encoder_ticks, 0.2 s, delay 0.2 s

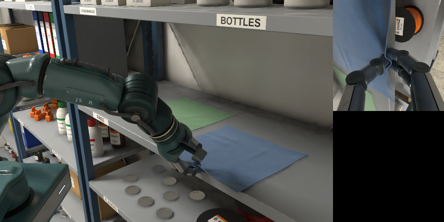R joints 77 -87 19 90 29 45 129, 509 19 1305, 40 43 -81, -56 -58 -59, 0, tips 0 -5 124, 10 4 124, -10 5 125. Torso joints 897. Camera 522 -591 1666, -10 93 -36, 99 10 -4
2922,1055,2259,3069,2377,2563,3513,0,0,-5,124,10,4,124,-10,5,125,897

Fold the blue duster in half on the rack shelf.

2569,1322,2363,2755,2078,3019,3783,0,0,8,117,10,-6,120,-10,-5,120,897
